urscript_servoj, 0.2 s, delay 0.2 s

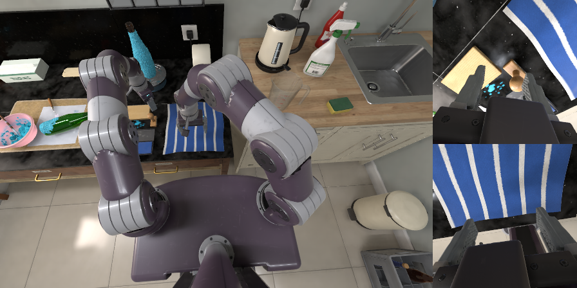R joints -37 35 33 77 0 34 37, 408 72 115, 0 0 -100, 0 -100 0, 94. L joints 11 59 12 63 0 45 -64, 578 286 105, 3 0 -100, -81 -59 -3, 60. Torso joints 764. Camera 5 -2 818, 42 -3 -91, -7 -100 0
servoj([-0.6454, 0.6097, 0.5807, 1.3510, -0.0015, 0.6006, 0.6469]) # right
rq_move(0) # right
servoj([0.1848, 1.0226, 0.2049, 1.0976, 0.0023, 0.7842, -1.1234]) # left
rq_move(92) # left
set_torso([0.764])

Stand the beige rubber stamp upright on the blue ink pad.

servoj([-0.6447, 0.6114, 0.5801, 1.3494, -0.0010, 0.6015, 0.6457]) # right
servoj([0.2160, 0.9547, 0.3145, 1.2426, 0.0100, 0.5913, -1.1611]) # left
